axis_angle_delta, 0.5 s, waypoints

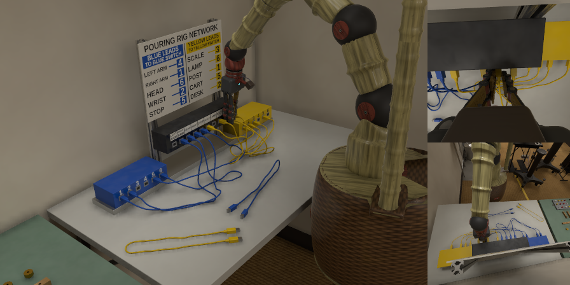R 612 -305 149, 12 -3 -99, -27 -96 0, 14. Base. Camera -66 1212 864, 40 -80 -44, -90 -42 -6

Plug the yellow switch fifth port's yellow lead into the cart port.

position: 1.0 -0.2 0.0; rotation: -0.33 -0.88 -0.33 1.0; gripper: 0.9
base: 0.0 0.0 0.0
